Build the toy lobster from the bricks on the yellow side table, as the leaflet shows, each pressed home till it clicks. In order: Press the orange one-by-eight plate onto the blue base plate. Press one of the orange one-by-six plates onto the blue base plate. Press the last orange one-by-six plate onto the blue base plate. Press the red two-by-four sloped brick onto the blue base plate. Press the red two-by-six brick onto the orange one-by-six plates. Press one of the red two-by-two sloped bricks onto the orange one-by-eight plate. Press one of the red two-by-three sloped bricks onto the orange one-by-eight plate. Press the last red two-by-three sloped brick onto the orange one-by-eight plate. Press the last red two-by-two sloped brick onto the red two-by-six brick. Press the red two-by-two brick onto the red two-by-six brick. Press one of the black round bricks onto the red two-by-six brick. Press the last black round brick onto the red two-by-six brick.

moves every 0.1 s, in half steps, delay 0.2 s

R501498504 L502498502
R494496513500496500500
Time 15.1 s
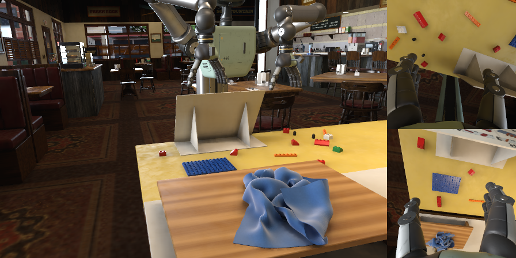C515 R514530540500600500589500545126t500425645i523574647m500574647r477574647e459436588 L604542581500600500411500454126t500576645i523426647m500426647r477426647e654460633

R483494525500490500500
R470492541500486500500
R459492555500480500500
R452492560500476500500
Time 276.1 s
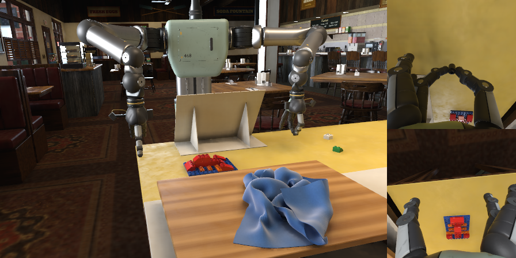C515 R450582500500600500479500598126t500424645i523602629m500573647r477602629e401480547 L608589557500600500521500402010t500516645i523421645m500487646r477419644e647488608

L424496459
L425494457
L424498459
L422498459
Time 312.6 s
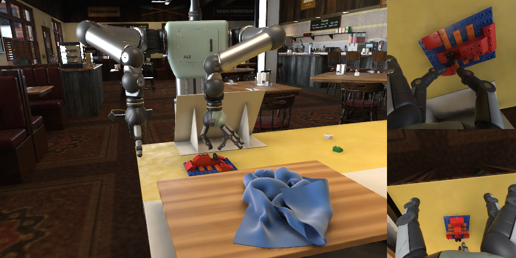C515 R449582500500600500479500598126t500424645i523602629m500573647r477602629e401480547 L520592521501600501403500524018t500519645i523399631m500483647r477398629e581490550

L507464503t500509500i500497497m500491500e504466501
L512448502t500511500m500489500e506448503
L520434504t500512500m500488500
L530430504t500513500i500496497m500488500e524436513
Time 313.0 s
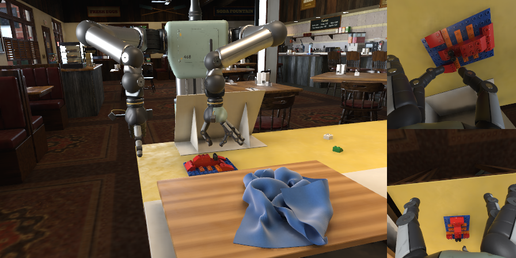C515 R449582500500600500479500598126t500424645i523602629m500573647r477602629e401480547 L522585521501600500403500524033t500526645i523400631m500475647r477398629e582483550

L536434503t500513500m500488500
L534444502t500513500i500497498m500488500e526454515
L530454502t500513500m500488500
L522466500t500513500m500488500
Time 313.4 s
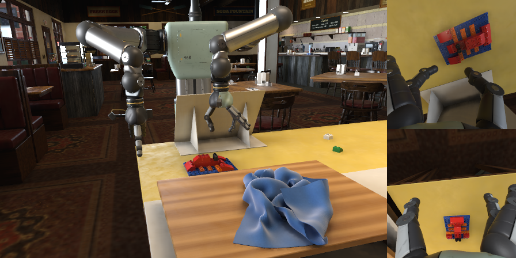C515 R449582500500600500479500598126t500424645i523602629m500573647r477602629e401481547 L528571522500600500403500524060t500539645i523397629m500462647r477398629e589471553

L516476503t500513500i500501501m500488500
L509486504t500513500m500488500
Lt500513500m500488500
L502498502t500514500m500488500
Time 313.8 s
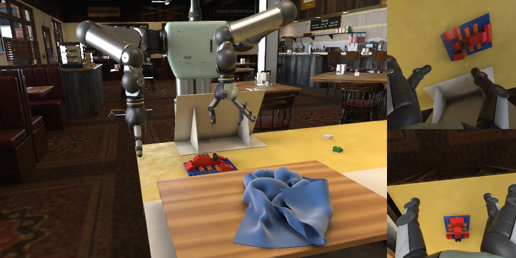C515 R449582500500600500479500598126t500424645i523602629m500573647r477602629e401481547 L532566522500600501403500524088t500553645i523398630m500448647r477398629e592467555

Lt500512500m500488500
Lt500514499m500488499
Lt500509500m500489499
hold
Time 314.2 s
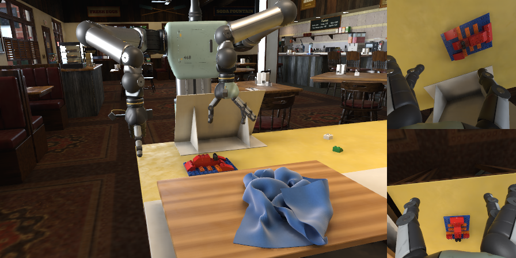C515 R449582500500600500479500598126t500424645i523602629m500573647r477602629e401481547 L532566522501600501403500524117t500568645i523398629m500433647r477398629e592467555

Lt500504500
Lt500503500
hold
hold
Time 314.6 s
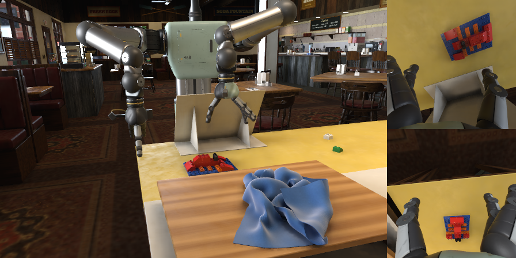C515 R449582500500600500479500598126t500424645i523602629m500573647r477602629e401481547 L532566522501600501403500524126t500574645i523398629m500426646r477398629e592467555

hold
hold
hold
hold
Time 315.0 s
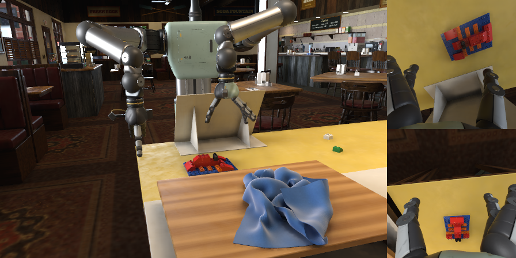C515 R449582500500600500479500598126t500424645i523602629m500573647r477602629e401481547 L532566522501600501403500524126t500576645i523398629m500426646r477398629e592467555

hold
hold
hold
hold
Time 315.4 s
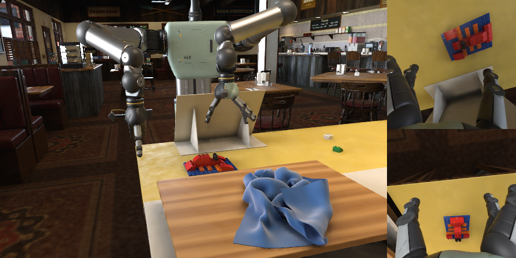C515 R449582500500600500479500598126t500424645i523602629m500573647r477602629e401481547 L532566522501600501403500524126t500576645i523398629m500426646r477398629e592467555

done
